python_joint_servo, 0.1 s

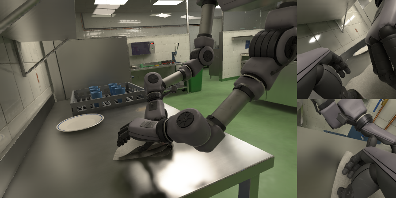R joints 9 -6 64 -142 64 112, 434 2 21, -14 16 -98, 53 84 6, 29, tips 15 26 124, 23 70 125, 5 70 125, -13 70 122, -33 71 110. L joints 21 -3 31 -82 47 60, 564 32 43, 31 -50 -81, -56 59 -58, 41, tips 15 -19 125, 23 -75 126, 5 -75 125, -13 -75 122, -34 -76 109. Torso joints 670. Base. Camera 678 529 320, -33 -91 -25, -93 36 -10
right.servo_j([0.149, -0.105, 1.124, -2.481, 1.112, 1.951])
right.gripper.move(0.029)
right.move_thumb(0.015, 0.026, 0.124)
right.move_index(0.023, 0.070, 0.125)
right.move_middle(0.005, 0.070, 0.125)
right.move_ring(-0.013, 0.070, 0.122)
right.move_little(-0.033, 0.071, 0.110)
left.servo_j([0.371, -0.053, 0.540, -1.432, 0.823, 1.050])
left.gripper.move(0.041)
left.move_thumb(0.015, -0.019, 0.125)
left.move_index(0.023, -0.075, 0.126)
left.move_middle(0.005, -0.075, 0.125)
left.move_ring(-0.013, -0.075, 0.122)
left.move_little(-0.034, -0.076, 0.109)
torso.move(0.670)
base.move(0.000, 0.000, 0.000)

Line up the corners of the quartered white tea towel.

right.servo_j([0.150, -0.101, 1.116, -2.476, 1.116, 1.941])
right.gripper.move(0.034)
right.move_thumb(0.014, 0.021, 0.125)
right.move_index(0.022, 0.070, 0.125)
right.move_little(-0.033, 0.070, 0.110)
left.servo_j([0.374, -0.054, 0.536, -1.431, 0.822, 1.048])
left.gripper.move(0.042)
left.move_thumb(0.015, -0.018, 0.125)
left.move_middle(0.005, -0.075, 0.126)
left.move_ring(-0.014, -0.075, 0.122)
